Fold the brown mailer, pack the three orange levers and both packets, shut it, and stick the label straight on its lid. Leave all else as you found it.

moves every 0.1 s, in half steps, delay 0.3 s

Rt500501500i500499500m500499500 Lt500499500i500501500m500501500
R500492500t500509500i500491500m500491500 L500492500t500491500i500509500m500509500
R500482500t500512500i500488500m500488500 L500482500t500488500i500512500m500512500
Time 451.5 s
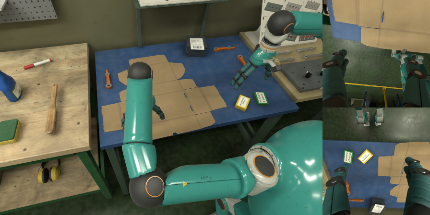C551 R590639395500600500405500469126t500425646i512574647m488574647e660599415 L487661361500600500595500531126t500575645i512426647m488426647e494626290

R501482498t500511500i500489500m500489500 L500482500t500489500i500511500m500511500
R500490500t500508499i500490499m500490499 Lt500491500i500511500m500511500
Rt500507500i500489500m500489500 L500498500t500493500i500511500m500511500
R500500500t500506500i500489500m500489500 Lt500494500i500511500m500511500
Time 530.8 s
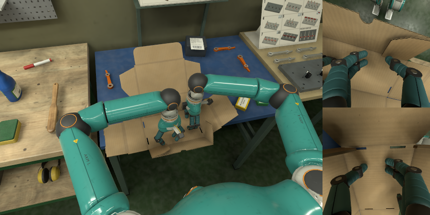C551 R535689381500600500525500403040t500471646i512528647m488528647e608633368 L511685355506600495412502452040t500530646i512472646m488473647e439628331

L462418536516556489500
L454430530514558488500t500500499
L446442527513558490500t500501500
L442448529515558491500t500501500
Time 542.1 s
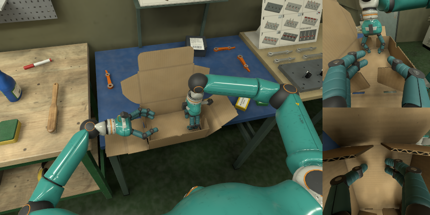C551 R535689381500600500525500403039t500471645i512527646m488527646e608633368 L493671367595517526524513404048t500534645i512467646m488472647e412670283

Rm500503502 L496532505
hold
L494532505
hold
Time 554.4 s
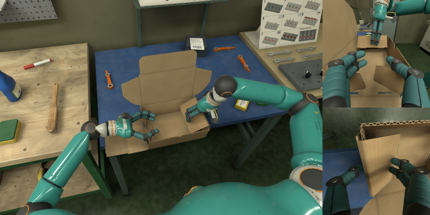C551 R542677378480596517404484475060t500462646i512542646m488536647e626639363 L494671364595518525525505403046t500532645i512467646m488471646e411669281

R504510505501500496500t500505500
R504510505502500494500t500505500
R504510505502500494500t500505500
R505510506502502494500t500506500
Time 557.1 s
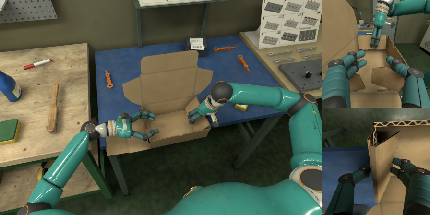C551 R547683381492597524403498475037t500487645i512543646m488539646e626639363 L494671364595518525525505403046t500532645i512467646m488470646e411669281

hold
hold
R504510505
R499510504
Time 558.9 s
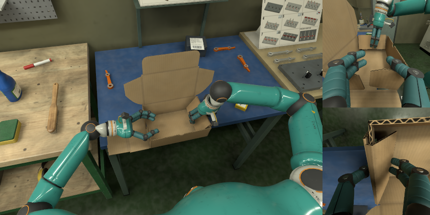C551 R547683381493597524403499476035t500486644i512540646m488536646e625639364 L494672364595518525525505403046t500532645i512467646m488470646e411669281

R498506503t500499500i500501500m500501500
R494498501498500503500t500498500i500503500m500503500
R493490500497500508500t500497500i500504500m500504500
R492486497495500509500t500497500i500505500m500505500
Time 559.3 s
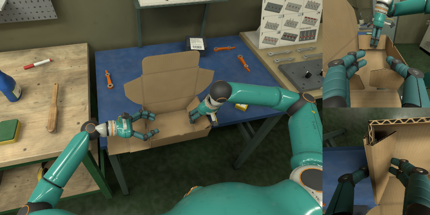C551 R547683381493597524403499476035t500486645i512540646m488536646e625639364 L494672364595518525525505403046t500532645i512467646m488470646e411669281

R491482495495500509500t500479500i500513500m500513500
R491482495495500509500t500470499i500516500m500516500
R494482495495500509500t500469497i500515499m500511500
R495482496495500509500t500487499i500510499m500502500
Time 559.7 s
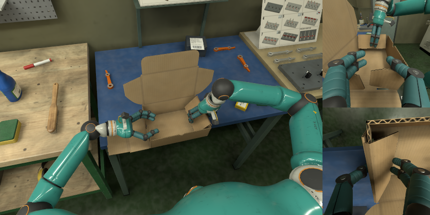C551 R546681381488597521403494476046t500480646i512545646m488541646e626639363 L494671364595518525525505403046t500532645i512467646m488470646e411669281

R495484496495500509500t500500501m500495500
R496490499t500506501i500499500m500493500
Ri500493501m500494500
Rt500502500i500490501m500494500
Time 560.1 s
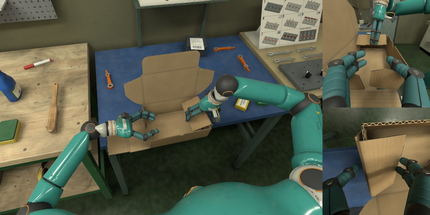C551 R545677380482597518404486476089t500451644i512561646m488553646e628638363 L494671364595518525525505403047t500532645i512467646m488470646e411669281

Ri500489501
Ri500491500
Ri500491500m500495500
Ri500490500
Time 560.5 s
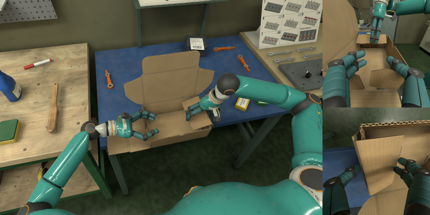C551 R544676379480596517404484476079t500456645i512556646m488548646e628638363 L494671364595518525525505403047t500532645i512467646m488470646e411669281

Ri500490500 Lt500496500i500506500m500502500
Ri500491500m500499500 Lt500488498i500512498m500508499
L499512502t500479494i500519496m500515497
Ri500494501m500499500 L499512502t500476492i500520495m500518495
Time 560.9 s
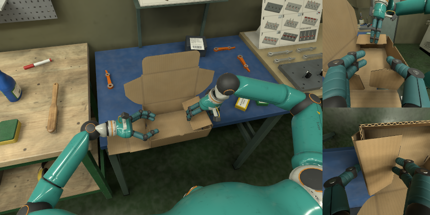C551 R544676379480596517404484476073t500456645i512550646m488544646e628638363 L494671364595518525525505403046t500532645i512468646m488470646e411669281

Ri500498501 L499512502t500487496i500510497m500511497
Ri500499501 L500510503t500502502i500499501m500500501
L500510503t500510505i500491503m500493503
Ri500501500 Lt500512504i500490503m500491503
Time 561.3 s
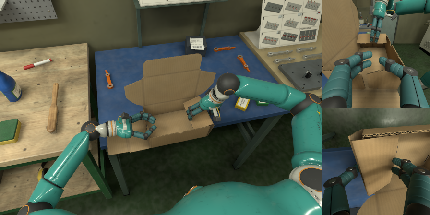C551 R544676379480596517404484476070t500456645i512544647m488543646e628638363 L494673364595518525524504403005t500509639i512488642m488487642e411670281

Lt500511503i500492502m500491502
Ri500502500 Lt500509502i500494501m500491502
Ri500502500 Lt500508502m500491502
Ri500502500 Li500497501
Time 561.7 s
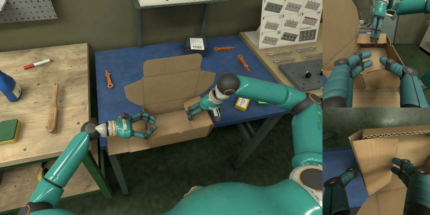C551 R544676379480596517404484476070t500456645i512545647m488543646e628638363 L494672365595518525525504403018t500517643i512480645m488484644e412670282

Ri500502500 Lt500505501m500493501
Ri500502500 Li500498501m500493501
Ri500502500 Lt500504501i500498500
R499502502t500505500i500495500m500495500
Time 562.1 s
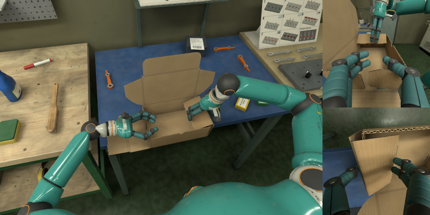C551 R544676379480596517404485476071t500456645i512546647m488543646e628638363 L494672365595518525525504403029t500524644i512475646m488480645e412670282

R499506502i500495500 Li500499500
R499510502t500505500m500495500 L499516502i500501500m500495501
R500512503t500505500i500495500m500495500 Lt500502501
R500512503t500506500 Li500501500
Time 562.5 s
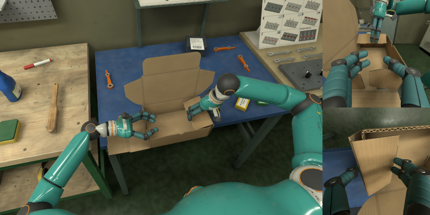C551 R544676379480596517404484476068t500458645i512546647m488541646e628638363 L494672365595518525525504403032t500525645i512473646m488479646e411669282

R502514504 Lt500503501m500494501
R502514504501500498500m500496500 Lm500493501
R504516505501500496500t500502500i500496500 Lt500504501
R505516506502500494500i500495500m500495500 Lm500492501
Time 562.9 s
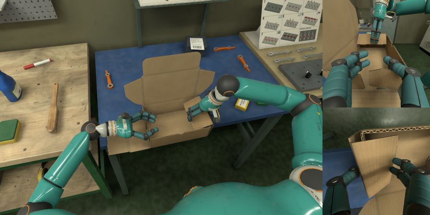C551 R544677379480596517404484476062t500463646i512544647m488539646e628639362 L494672364595518525525504403032t500525645i512474646m488478646e411669282

R505518506500500493500t500502499i500496500m500496500 L498516503t500504501m500492501
R508518506500502493500 Lm500491501
R510518507502502491500 Lt500504500
R508512509t500503500i500493500m500493500 Lt500504500m500490501
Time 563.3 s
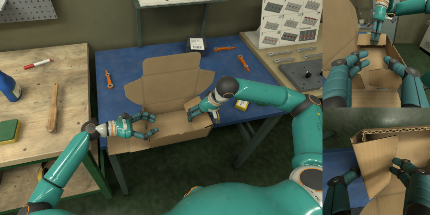C551 R545679379481596519404486475060t500465645i512544646m488539646e628639362 L494672364595518525525504403033t500526645i512474646m488477646e411669282

R507510508502500494500 Lt500505500
Rt500503500 Lm500490501
Rt500503500i500494500m500493500
Rt500503500i500494500m500493500 Lt500504501m500490501
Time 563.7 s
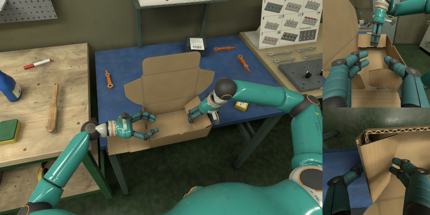C551 R546681380485597520404490475054t500468645i512542647m488537647e628640362 L494672364595518525525505403035t500527645i512474646m488476646e411669282

R499502502t500503499m500493499 L499502502500500500500
Rt500503499i500494499m500493499
Rt500503500m500494499
Rt500503500i500496499m500494499 Lt500501500m500496501
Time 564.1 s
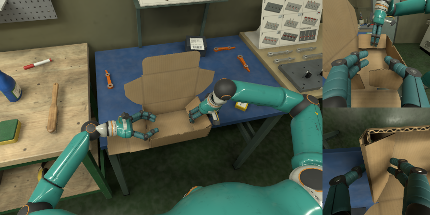C551 R546681380485597520404491475048t500471645i512538647m488533647e628640363 L494672364595518525525505403037t500528645i512474646m488474647e411669282

Rt500503500i500496500 Lm500498501
Rt500503500i500496500m500494499 Lt500493498i500504499m500504499
Ri500496500 L500506503t500486496i500509498m500512497
R504502501t500503500 L499514502497500498500t500480493i500514496m500516495
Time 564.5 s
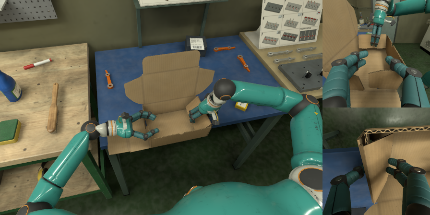C551 R546681380486597520404491475040t500474644i512534646m488530646e627640363 L494672364595518525525506403042t500530646i512474646m488467648e411669281

R506504502500502497500t500504499i500496499m500494499 L500520500495502496500t500485496i500510498m500513497
R506506502t500504499i500495499m500494499 L500518500t500496499i500502499m500506499
R505506504501500496500t500502500i500496500 Lt500506503i500496502m500499502
R506506505 L499514502t500509503i500493502m500496502
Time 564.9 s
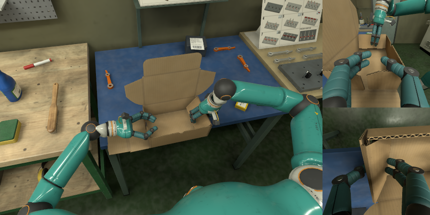C551 R546682380486597520403491475036t500476644i512531646m488528646e628640362 L494672365595517525525504403017t500515641i512483644m488480644e412670281

R506506505502500497500t500501500i500497500m500495499 Lt500509503i500493502m500494502
R506506505504500495500t500502500i500497500m500494500 Lt500508502
R504506505502500494500t500503499i500496499m500493499 Lt500507502i500496501m500493501
R504506505501500496500t500504499i500496499m500493499 Lt500506502i500497501m500493501
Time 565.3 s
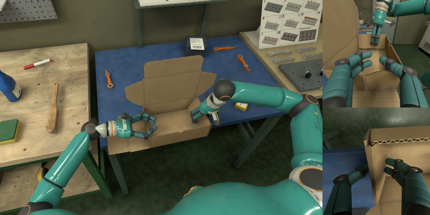C551 R548683381489597521403494476031t500479644i512528646m488526646e628640362 L494673364595517524524503403019t500517643i512480645m488483645e412670282

R504504505501502496500t500505499i500495499m500492498
R505504504501502496500t500505499i500495499m500492498 Lt500505501i500498500m500494501
R504502505502500497500t500505499i500495499m500492498
Rt500505499i500495499m500491498 Lm500494501
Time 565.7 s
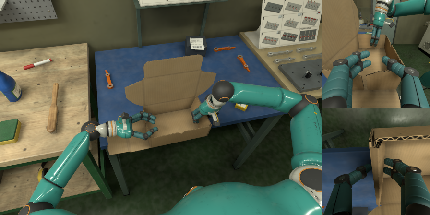C551 R549684381492597522403497476024t500482643i512525645m488522646e627640363 L494672364595517524524503403025t500521644i512477646m488481645e412670282

Rt500505498i500495499m500491498
Rt500506498i500495499m500491498
Rt500506499i500495500m500491498 Lt500503501
Rt500505499i500495499m500491497
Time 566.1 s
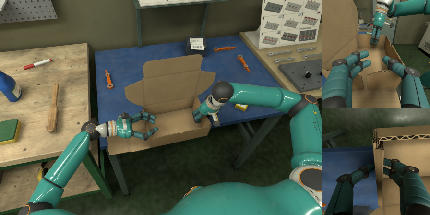C551 R549684382494597524403499476012t500489642i512519644m488517645e627640363 L494672364595517524524503403028t500523644i512475646m488480645e412670282

Rt500505499i500494499m500490497 Li500499500
R499502504t500507497i500493498m500488496
R497502508500498500500t500508497i500493498m500487496
R498500509t500509497i500492498m500487496
Rt500510496m500486495
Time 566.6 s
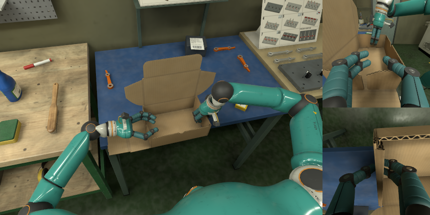C551 R549684382494597524403499476005t500493641i512515644m488515645e627640363 L494672364595517524524503403029t500524645i512475646m488480645e412670282

Rt500511495i500491497m500485494
Rt500512494i500489497m500483494
Rt500513493i500489496m500482493
Rt500514493i500488496
